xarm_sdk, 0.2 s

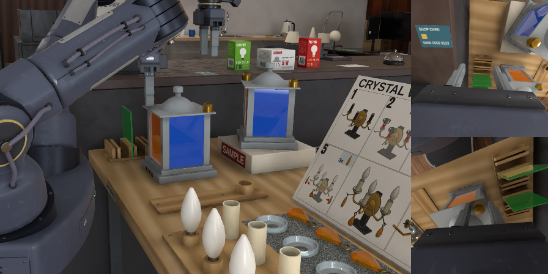R 293 291 178, 0 0 -100, -6 100 0, 38. L 469 507 282, 0 0 -100, 28 -96 0, 60. Base. Camera 289 -838 382, 13 96 -26, 99 -12 2
right.set_servo_cartesian([292.9, 291.0, 177.9, -180.0, 0.0, -176.5])
right.set_gripper_position(294)
left.set_servo_cartesian([469.5, 506.5, 281.5, -180.0, 0.0, 16.6])
left.set_gripper_position(464)
base.move(0.0, 0.0, 0.0)

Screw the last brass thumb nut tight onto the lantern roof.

right.set_servo_cartesian([293.5, 290.9, 178.8, -180.1, 0.2, -144.4])
left.set_servo_cartesian([469.6, 506.5, 281.6, -179.9, 0.0, 16.6])
base.move(0.0, 0.1, 0.0)
